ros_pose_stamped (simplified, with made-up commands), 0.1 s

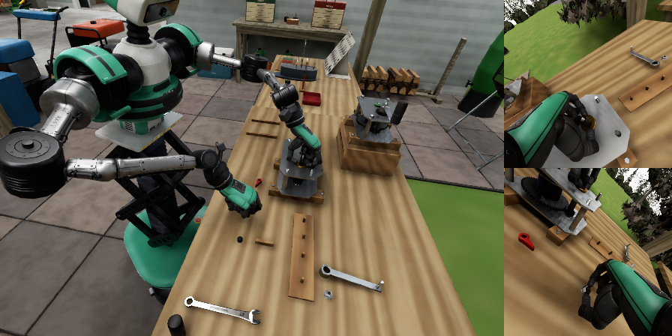R 487 -207 867, 0 0 -100, 98 20 0, 7, tips 18 31 107, 18 61 108, 6 45 63, -10 43 56, -22 42 51. L 610 -30 959, -7 -21 -98, -99 -9 9, 14, tips 18 -27 107, 17 -66 108, 6 -45 63, -10 -43 56, -22 -41 51. Base. Camera 662 -687 1447, -24 74 -62, 94 35 5
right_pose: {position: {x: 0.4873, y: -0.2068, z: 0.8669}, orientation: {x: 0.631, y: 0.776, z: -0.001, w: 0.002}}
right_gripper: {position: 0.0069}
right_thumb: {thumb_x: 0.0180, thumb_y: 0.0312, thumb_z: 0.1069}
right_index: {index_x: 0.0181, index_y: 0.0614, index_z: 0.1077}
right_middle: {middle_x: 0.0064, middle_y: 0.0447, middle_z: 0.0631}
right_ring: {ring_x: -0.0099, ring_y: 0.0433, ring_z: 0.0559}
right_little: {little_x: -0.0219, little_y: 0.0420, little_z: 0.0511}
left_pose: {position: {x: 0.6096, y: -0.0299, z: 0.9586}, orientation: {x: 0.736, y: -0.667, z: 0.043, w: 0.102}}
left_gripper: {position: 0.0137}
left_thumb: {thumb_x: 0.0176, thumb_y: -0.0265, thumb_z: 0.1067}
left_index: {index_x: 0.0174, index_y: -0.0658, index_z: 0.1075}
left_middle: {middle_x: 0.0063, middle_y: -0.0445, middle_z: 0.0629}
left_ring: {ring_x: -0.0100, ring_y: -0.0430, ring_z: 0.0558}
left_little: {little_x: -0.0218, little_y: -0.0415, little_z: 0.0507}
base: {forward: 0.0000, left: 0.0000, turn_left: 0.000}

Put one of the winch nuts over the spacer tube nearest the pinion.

right_pose: {position: {x: 0.4874, y: -0.2069, z: 0.8669}, orientation: {x: 0.631, y: 0.776, z: -0.001, w: 0.002}}
right_gripper: {position: 0.0000}
right_thumb: {thumb_x: 0.0183, thumb_y: 0.0364, thumb_z: 0.1044}
right_index: {index_x: 0.0190, index_y: 0.0562, index_z: 0.1053}
right_middle: {middle_x: 0.0064, middle_y: 0.0443, middle_z: 0.0632}
right_ring: {ring_x: -0.0102, ring_y: 0.0427, ring_z: 0.0560}
right_little: {little_x: -0.0215, little_y: 0.0420, little_z: 0.0513}
left_pose: {position: {x: 0.6096, y: -0.0303, z: 0.9580}, orientation: {x: 0.736, y: -0.667, z: 0.043, w: 0.103}}
left_gripper: {position: 0.0000}
left_thumb: {thumb_x: 0.0176, thumb_y: -0.0286, thumb_z: 0.1057}
left_index: {index_x: 0.0184, index_y: -0.0639, index_z: 0.1065}
left_middle: {middle_x: 0.0063, middle_y: -0.0446, middle_z: 0.0629}
left_ring: {ring_x: -0.0102, ring_y: -0.0433, ring_z: 0.0556}
left_little: {little_x: -0.0210, little_y: -0.0406, little_z: 0.0514}
base: {forward: 0.0001, left: 0.0000, turn_left: 0.000}
